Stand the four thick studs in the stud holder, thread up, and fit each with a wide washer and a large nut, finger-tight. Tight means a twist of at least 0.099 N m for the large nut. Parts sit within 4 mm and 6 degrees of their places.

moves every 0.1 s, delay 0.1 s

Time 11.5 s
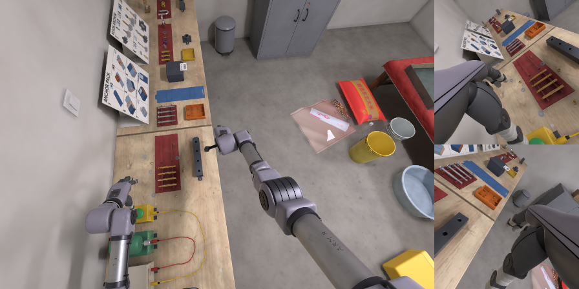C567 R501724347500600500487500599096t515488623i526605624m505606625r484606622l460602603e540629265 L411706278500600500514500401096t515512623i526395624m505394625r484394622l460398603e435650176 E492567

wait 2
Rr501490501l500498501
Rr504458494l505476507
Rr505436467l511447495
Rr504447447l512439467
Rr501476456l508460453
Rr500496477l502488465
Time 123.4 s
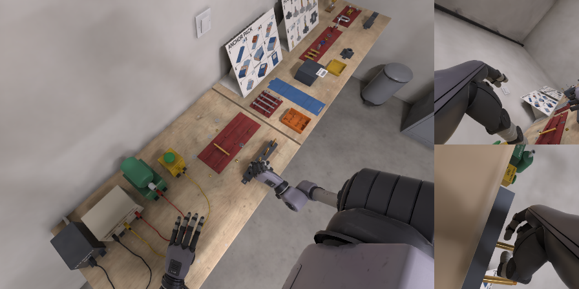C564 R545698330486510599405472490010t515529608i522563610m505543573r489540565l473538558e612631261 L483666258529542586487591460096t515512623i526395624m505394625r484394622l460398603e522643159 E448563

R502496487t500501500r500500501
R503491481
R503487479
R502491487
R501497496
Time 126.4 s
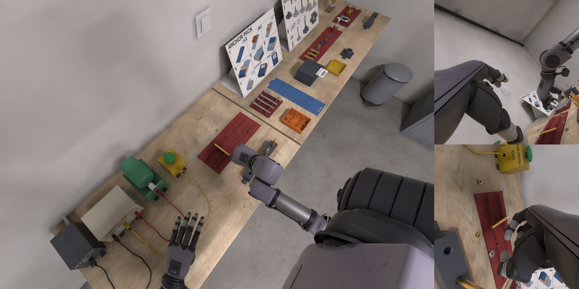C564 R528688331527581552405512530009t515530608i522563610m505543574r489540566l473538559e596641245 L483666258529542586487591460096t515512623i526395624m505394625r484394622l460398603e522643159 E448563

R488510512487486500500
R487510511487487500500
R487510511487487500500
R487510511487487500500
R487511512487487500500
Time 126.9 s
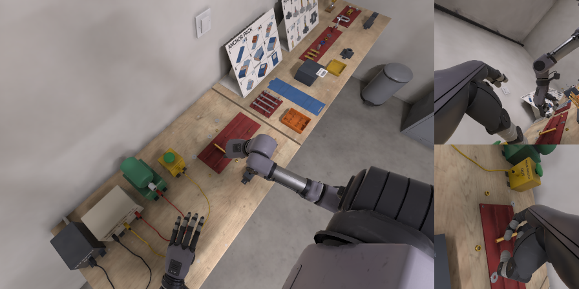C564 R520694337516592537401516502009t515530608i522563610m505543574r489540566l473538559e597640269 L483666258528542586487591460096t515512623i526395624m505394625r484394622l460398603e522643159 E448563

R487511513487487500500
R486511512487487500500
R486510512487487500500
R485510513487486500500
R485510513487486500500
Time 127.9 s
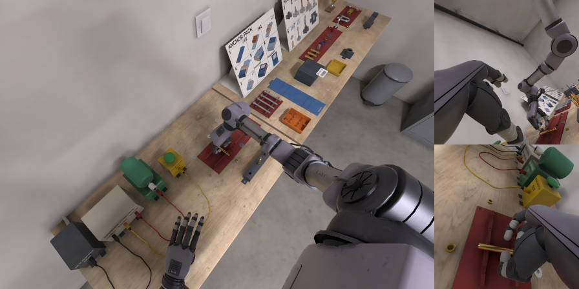C564 R504706349508600495415504448009t515530608i522563610m505543574r489540566l473538559e562638302 L483666258528543586487591460096t515512623i526395624m505394625r484394622l460398603e522643159 E448563

hold
R501501500
hold
hold
R500503500
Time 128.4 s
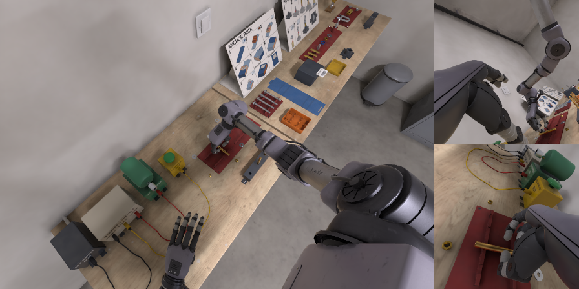C562 R501709357508599493416503445009t515530608i522563610m505543574r489540566l473538559e557639310 L481668265528542586487591460096t515512623i526395624m505394625r484394622l460398603e520645167 E448563

R500506500
R500507500
R500507500
R500507500
R500506500
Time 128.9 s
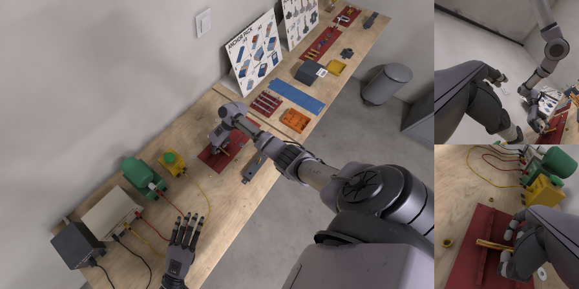C562 R501712357508599493416503445009t515530608i522563610m505543574r489540566l473538559e555639310 L481668265529542586487591460096t515512623i526395624m505394625r484394622l460398603e520645167 E448563

R500504500
hold
hold
Rt500501500i500498500
Rt500504500i499495500
hold
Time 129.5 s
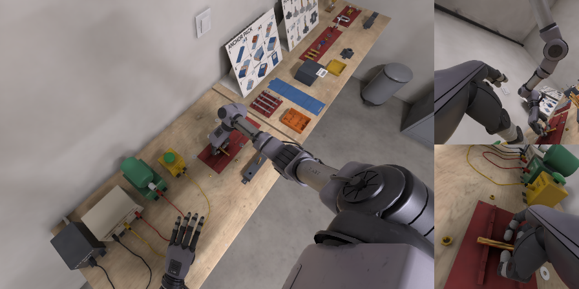C564 R504711349508599493416503445008t515530608i522563610m505543574r489540566l473538559e556637303 L483666258529542586487591460096t515512623i526395624m505394625r484394622l460398603e522643159 E448563

Rt500504500i499495500
Ri499495500
Rt500502500i499495500
Rt500503500i499495500
Rt501500499i500499499
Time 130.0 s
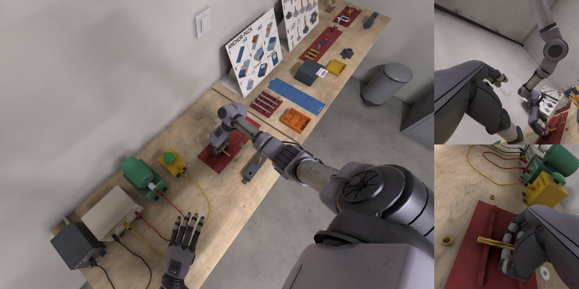C562 R501713357508599493416503445000t515534609i522555610m505543574r489540566l473538559e554639310 L481668265529542586487591460096t515512623i526395624m505394625r484394622l460398603e520645167 E448563

Rt501502498i500497497m500500497r500500498l500500498
Rr500500497
Rt501505498i500496498m500500497l500500497
Rm500500497r500500497
Rm500500497r500500497l500500498
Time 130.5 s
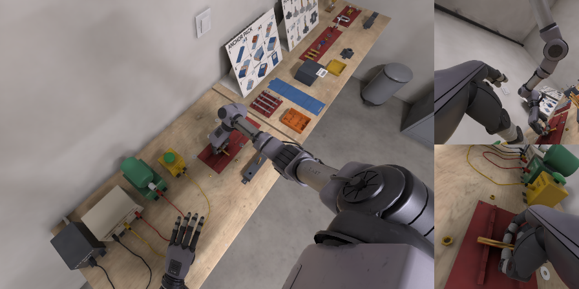C562 R501713357508599493416503445000t515534608i522555609m505543571r489540563l473538557e554639310 L481668265529542586487591460096t515512623i526395624m505394625r484394622l460398603e520645167 E448563

Rm500500497l500500498
Rm500500497r500501497
hold
R500498501t500503499m500501498l500501499
R500496501
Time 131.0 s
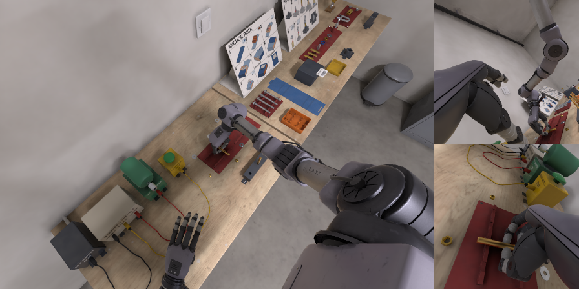C562 R501713357508599493416503445000t515535608i522555609m505544566r488541559l473538554e554639310 L481668265529542586487591460096t515512623i526395624m505394625r484394622l460398603e520645167 E448563

R499494501
R499493500
R500492500
R501492500
hold
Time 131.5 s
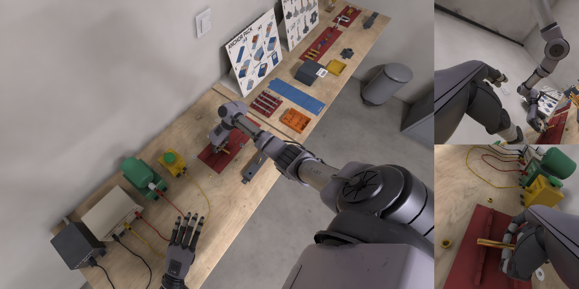C562 R501710357508599494416503445000t515535608i522555609m505545566r488541559l473538554e556639310 L481668265529542586487591460096t515512623i526395624m505394625r484394622l460398603e520645167 E448563

R500498500
hold
hold
R502499499502503500500
R503497497504506499500
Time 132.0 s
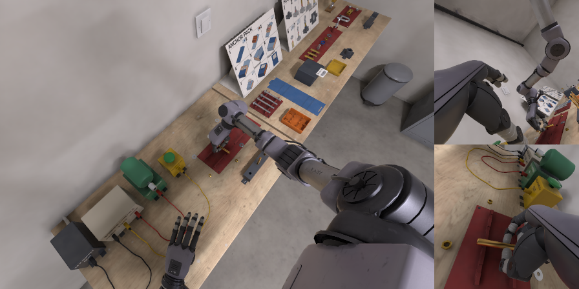C562 R501709357508599494416503446000t515535608i522555609m505545566r488541559l473538554e557639310 L481668265529542586487591460096t515512623i526395624m505394625r484394622l460398603e520645167 E448563

R505497495505506499500
R504497496505507500500
R505496495507509500500
R507495493509511499500
R507494491510513499500
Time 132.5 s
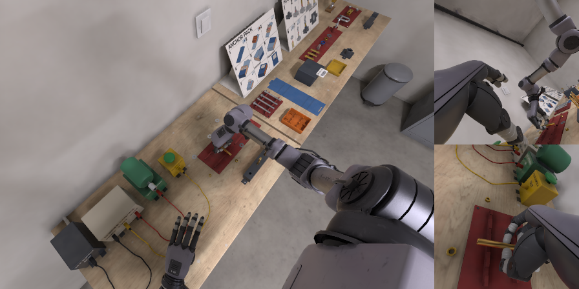C564 R506705347509599504409510460000t515535608i522555609m505545566r488541559l473538554e570640297 L483666258529542586487591460096t515512623i526395624m505394625r484394622l460398603e522643159 E448563

R507493491510513499500
R506493492510513499500
R506493492510513499500
R506494492510512499500
R507494493510512499500
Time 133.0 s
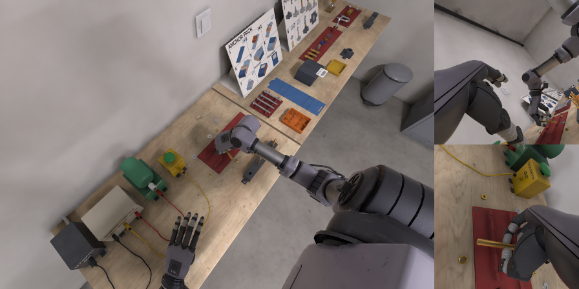C564 R510701343514597520402517486000t515535608i522555609m505545566r488541559l473538554e582642284 L483666258529542586487591460096t515512623i526395624m505394625r484394622l460398603e522643159 E448563

R507494492510513499500
R507495491510513499500
R506495492511512499500
R506494492511513499500
R507494492510513498500
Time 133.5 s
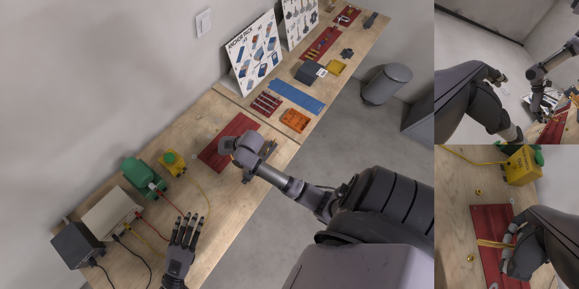C564 R514697340522592533403519513000t515535608i522555609m505545566r488541559l473538554e585646268 L483666258529542586487591460096t515512623i526395624m505394625r484394622l460398603e522643159 E448563

R508495492510513498500
R507494493511513499500
R506494493510512499500
R506494493510513498500
R506494493511513498500
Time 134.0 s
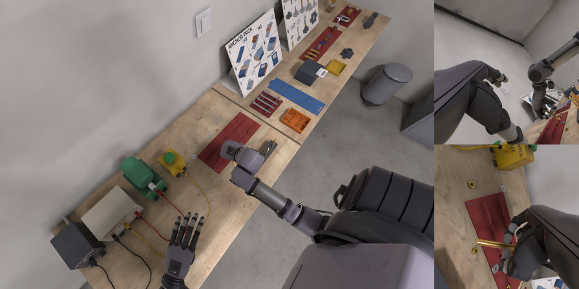C562 R516696343534584543410516540000t515535608i522555609m505545566r488541559l473538554e578650258 L481668265529542586487591460096t515512623i526395624m505394625r484394622l460398603e520645167 E448563

R506495492511513498500
R506495493510512498500
R507495494510512499500
R507495494510513499500
R507495494510513498500
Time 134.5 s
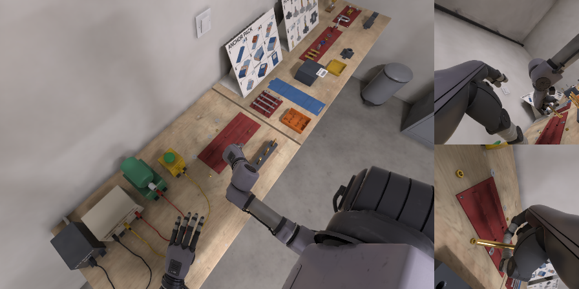C562 R520692340547574548423508563000t515535608i522555609m505545566r488541559l473538554e572649245 L481668265529542586487591460096t515512623i526395624m505394625r484394622l460398603e520645167 E448563

R505494494511513498500
R505494495511513499500
R506495495510511499500
R507497495510502499500
R507499493510492500500
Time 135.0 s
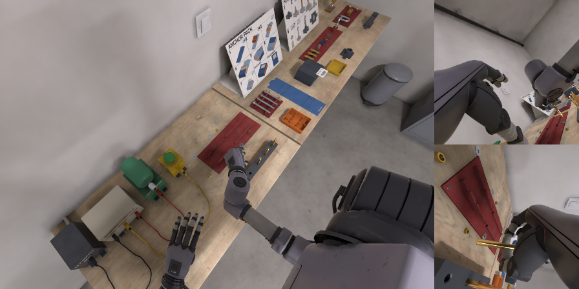C562 R524689337559564550438495579000t515535608i522554609m505545566r488541559l473538554e568649239 L480668265528542586487591460096t515512623i526395624m505394625r484394622l460398603e520645167 E448563

R508501492509487500500
R507501493509487500500
R506501494510487501500
R507502494509486501500
R507502494509486501500
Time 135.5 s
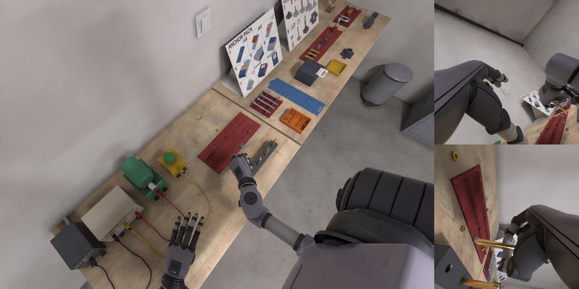C562 R526689333544552573423482561000t515535608i522554609m505545566r488541559l473538554e583644236 L480668265529542586487591460096t515512623i526395624m505394625r484394622l460398603e520645167 E448563

R507502495509487501500
R506502495509487500500
R507502495509487500500
R508502495509487501500
R507501495510487501500
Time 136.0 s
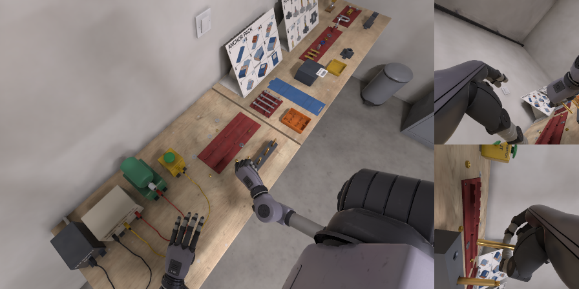C562 R529689331524538589411473536000t515535608i522554609m505545566r488541559l473538554e599638243 L481668265529542586487591460096t515512623i526395624m505394625r484394622l460398603e520645167 E448563

R507501495510487501500
R507501494509486501500
R507501495509487500500
R506501496509487500500
R506502495509487501500
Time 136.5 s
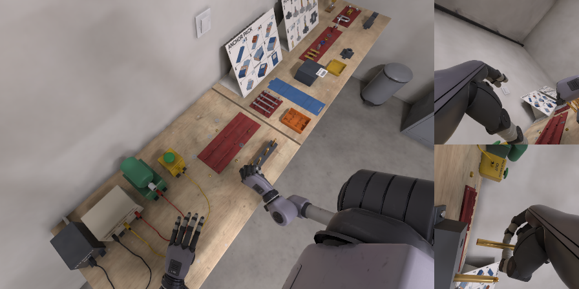C564 R535687320500521598405468507000t515535608i522554609m505545566r488541559l473538554e612630245 L483666258529542586487591460096t515512623i526395624m505394625r484394622l460398603e522643159 E448563

R507503495509488501500
R504505497505493500500
R501506500
R499504501500500500500
hold
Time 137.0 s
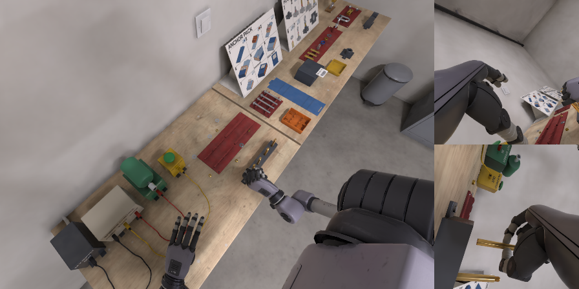C564 R536689319486512598406468491000t515535608i522554609m505545566r488541559l473538554e614629251 L483666258529543586487591460096t515512623i526395624m505394625r484394622l460398603e522643159 E448563

R500500500
hold
hold
R500502500t502504499i500496498r500501499l500501499
R500504501500500501500
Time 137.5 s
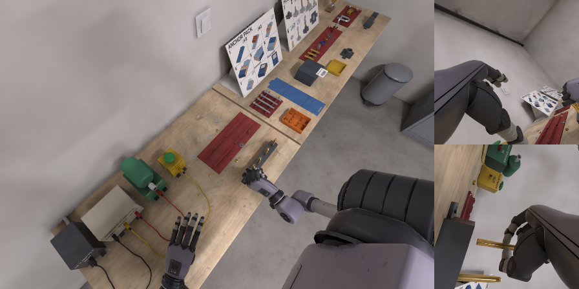C562 R534692326486512598406468491000t515535608i522554609m505545566r488541559l473538554e612631258 L481668265529542586487591460096t515512623i526395624m505394625r484394622l460398603e520645167 E448563

R499504501501500502500
R499504501
R500503500500500501500
hold
hold
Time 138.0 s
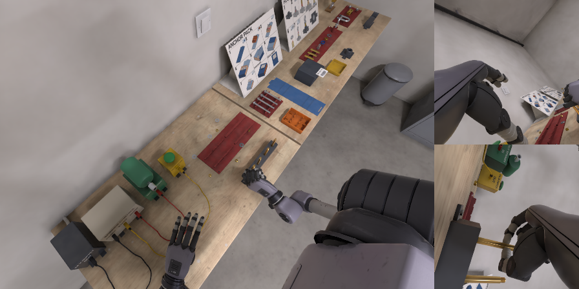C562 R533694326486511598407465490000t516535608i522554609m505545566r488542558l472539553e610633258 L481668265529542586487591460096t515512623i526395624m505394625r484394622l460398603e520645167 E448563

hold
R499500501500500497500
R499500501500500495500
R500501500
R500503499
R500505500500500499500
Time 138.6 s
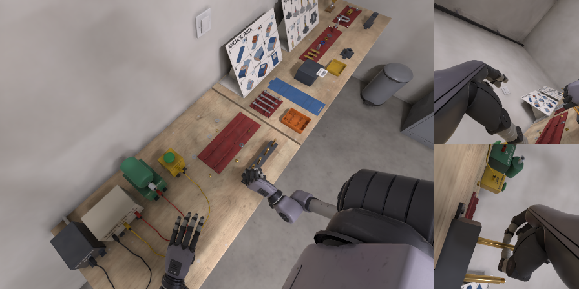C564 R536692319487511598405469491000t516535608i522554609m505545566r488542558l472539553e613631251 L483666258529542586487591460096t515512623i526395624m505394625r484394622l460398603e522643159 E448563

R500505500
R500505501500499500500
R501506501
R500506501500498500500
R500506500500498500500
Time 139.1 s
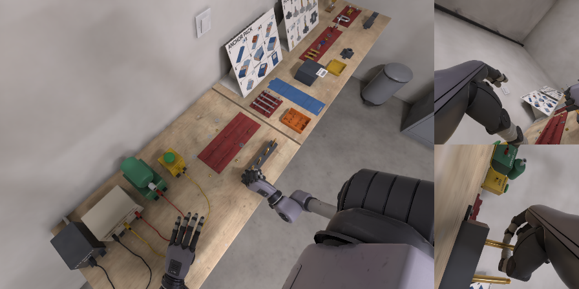C562 R533697327486511598405470490000t516535608i522554609m505545566r488542558l472539553e609634259 L481668265529542586487591460096t515512623i526395624m505394625r484394622l460398603e520645167 E448563

R500505500500498500500
R500506500
R500507500500498500500
R500506499
hold
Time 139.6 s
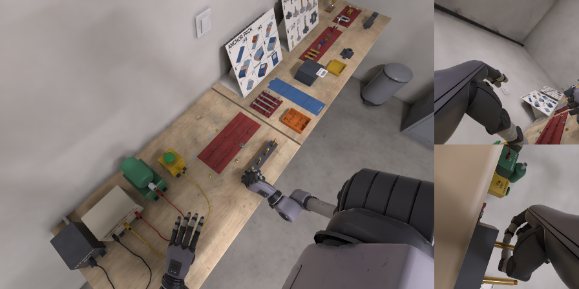C564 R535698319482511598406470486000t516535608i522554609m505545566r488542558l472539553e610633253 L483666258529543586487591460096t515512623i526395624m505394625r484394622l460398603e522643159 E448563

R500501500
hold
hold
Rt500503499i500497499
Rt500501500i500499500
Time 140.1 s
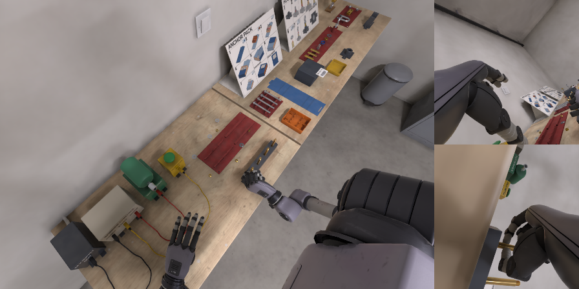C562 R533701327482511598406470486000t516535608i522554609m505545566r488542558l472539553e607636261 L481668265529542586487591460096t515512623i526395624m505394625r484394622l460398603e520645167 E448563

Rt500499500i500501500
hold
Ri500501499
Rt500499500i500501500
Rt500497500i500503500
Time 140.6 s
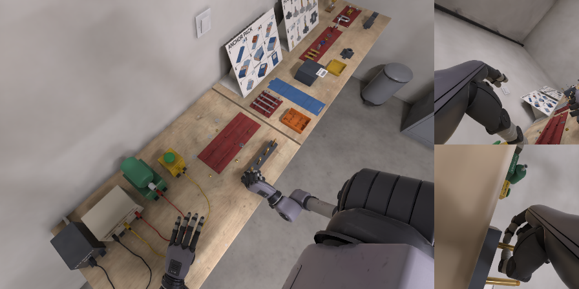C562 R533701327482511598406470486002t515533608i522556609m505545566r488542558l472539553e607636261 L481668265529542586487591460096t515512623i526395624m505394625r484394622l460398603e520645167 E448563

Rt500494500i500507500m500499503r500499502l500499502
Rt500496500m500499505r500499505l500499504
Rt500498500m500500506r500498506l500499505
R500500499t500501500m500500505r500499505l500499504
R501499493m500500504r500499503l500499503
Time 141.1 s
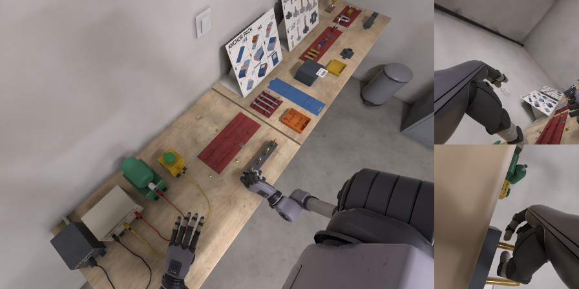C562 R533701327482511598406470486010t515529608i522563609m505544571r489540563l473538557e607636261 L481668265529542586487591460096t515512623i526395624m505394625r484394622l460398603e520645167 E448563

R502496487r500500502
R503490482
R504487481r500500501
R503491488
hold
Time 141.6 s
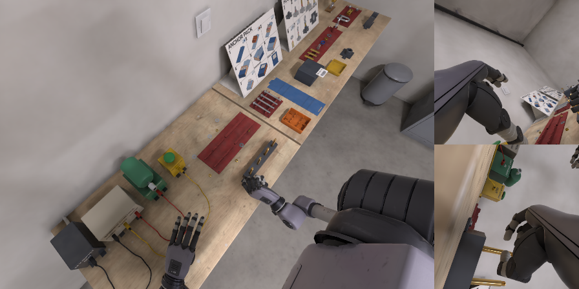C562 R535697319482511598406470486008t515530608i522563609m505544574r489540566l473537559e610632255 L481668265529542586487591460096t515512623i526395624m505394625r484394622l460398603e520645167 E448563

hold
hold
R498495499497505504500t500498500i500502500
R495489499493511509500t500495500i500506500
R494488498491513510500t500493500i501507500
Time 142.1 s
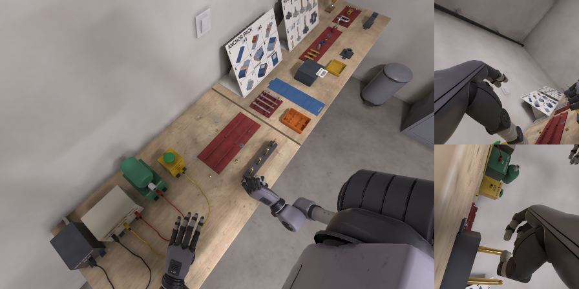C564 R537693311486514598406466492010t515529608i522564609m505544574r489540566l473537559e613630246 L483666258529542586487591460096t515512623i526395624m505394625r484394622l460398603e522643159 E448563

R494488498491513510500
R494487499492513510500
R494487500493513510500i500501500
R494487501492513510500
R493487500492513511500
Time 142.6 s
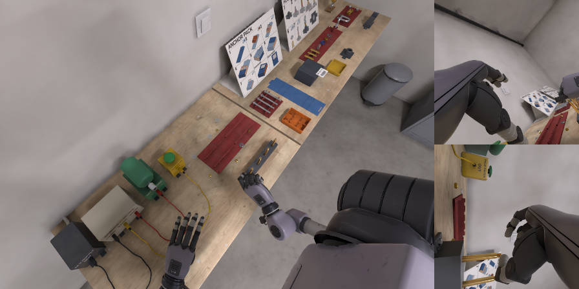C562 R532689318507529595417449521019t515523608i523570609m505544574r489540566l473537559e606633242 L481668265529542586487591460096t515512623i526395624m505394625r484394622l460398603e520645167 E448563

R494487499492512510500
R494487500492513510500
R495487500492513510500
R494489501492513510500
R494497506492513510500
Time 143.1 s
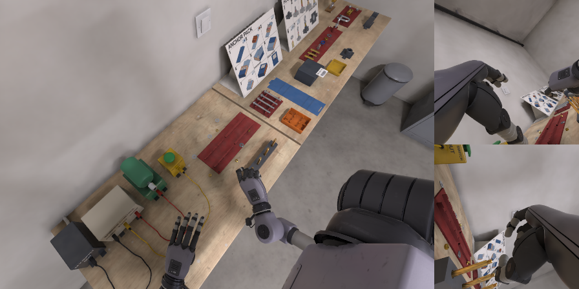C562 R529682318522547586436440549019t515523608i523570610m505544574r489540566l473537559e597634230 L481668265528542586487591460096t515512623i526395624m505394625r484394622l460398603e520645167 E448563

R493505511492513510500
R494509514492513510500
R494510513492513510500
R494510513492513510500
R494510513492513510500
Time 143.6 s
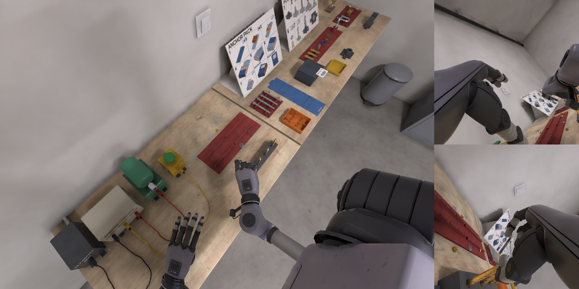C564 R528684316530564570463440571019t515523608i523570610m505544574r489540566l473537559e586638220 L483666258529543586487591460096t515512623i526395624m505394625r484394622l460398603e522643159 E448563

R494510514492513510500
R494509514492513510500
R494510514491514510500
R493510513491513510500
R493510514491513510500
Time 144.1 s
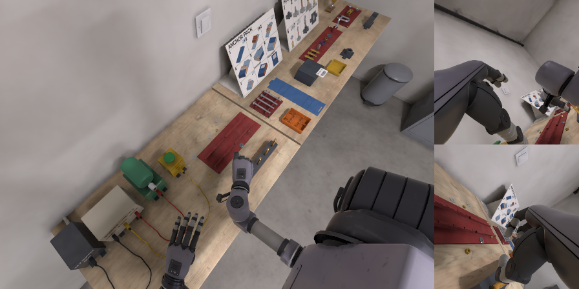C564 R525691323531580551494448585019t515523608i523570610m505544574r489540566l473537559e573644226 L483666258528542586487591460096t515512623i526395624m505394625r484394622l460398603e522643159 E448563

R495510514491513510500
R495510514491514510500
R495510514492514510500
R495510514492513510500
R496511515491513510500
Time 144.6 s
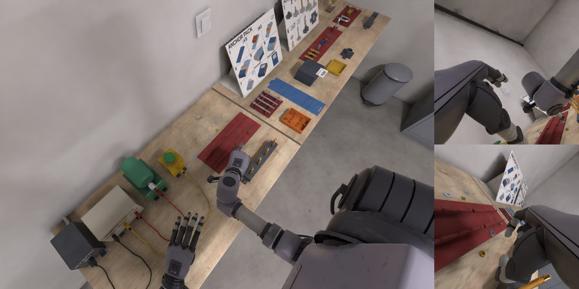C562 R520699337524592530525464590019t515523608i523570610m505544574r489540566l473537559e561650243 L481668265528543586487591460096t515512623i526395624m505394625r484394622l460398603e520645167 E448563

R496510515491513510500
R495510515492513510500
R495511514491513509500
R495511514491514510500
R496510514492513510500
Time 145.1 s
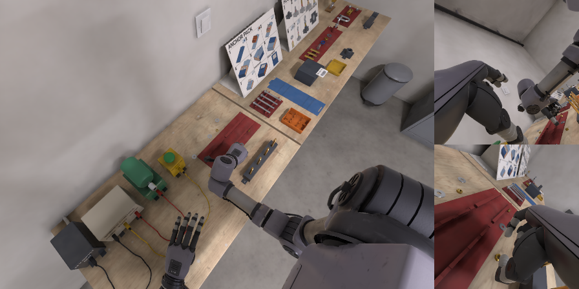C562 R517706345510599510552486584019t515523608i523570610m505544574r489540566l473537559e555653258 L481668265528542586487591460096t515512623i526395624m505394625r484394622l460398603e520645167 E448563

R496510512492512509500
R498506507495508505500
R499501502
hold
hold
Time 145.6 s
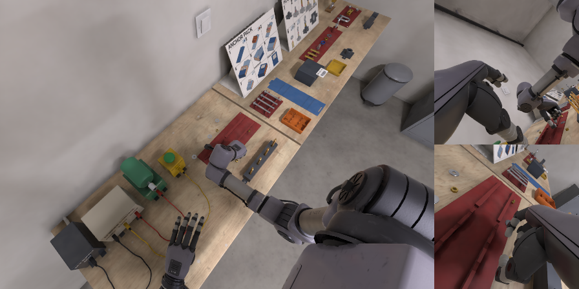C564 R517707341500600500565500576019t515523608i523570610m505544574r489540566l473537559e555651260 L483666258529542586487591460096t515512623i526395624m505394625r484394622l460398603e522643159 E448563

R500500501 B500499500
B500490500
B500476500
R502499503500500500500 B500462500
B500458500
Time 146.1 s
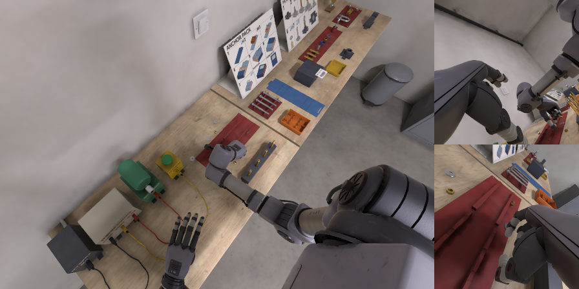C563 R521710346500600500564500577019t515523608i523570610m505544574r489540566l473537559e558654264 L487668262528543586487590459096t515512623i526395624m505394625r484394622l460398603e526646163 E448563

B500463500
B500477500
hold
hold
hold
